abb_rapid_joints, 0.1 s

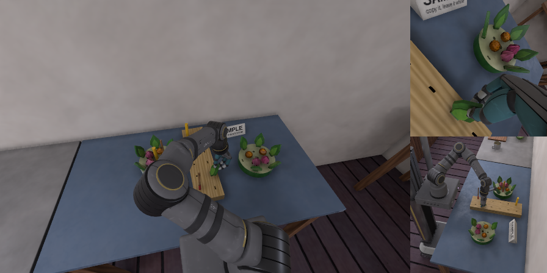R joints -63 59 -77 116 53 63 48, 418 -8 96, -10 43 -90, 0 -90 -43, 4, tips 13 30 105, 18 47 105, 3 47 106. Torso joints 593. Base. Camera 17 141 745, 66 -15 -74, -23 -97 0
MoveAbsJ [-62.7,59.5,-77.0,115.6,52.9,62.6,48.2], vmax, fine, tool0;
g_MoveTo 4.4;
Set_thumb [12.8,29.9,104.9];
Set_index [17.9,46.8,105.4];
Set_middle [3.1,47.0,105.5];
Set_torso [593.5];
Set_base [0.0,0.0,0.0];

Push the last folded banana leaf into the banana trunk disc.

MoveAbsJ [-62.8,59.4,-77.3,115.5,52.7,62.9,48.3], vmax, fine, tool0;
g_MoveTo 0.0;
Set_thumb [13.6,42.0,101.2];
Set_index [17.6,41.9,104.1];
Set_middle [3.1,44.8,104.4];
Set_base [0.2,0.0,0.0];
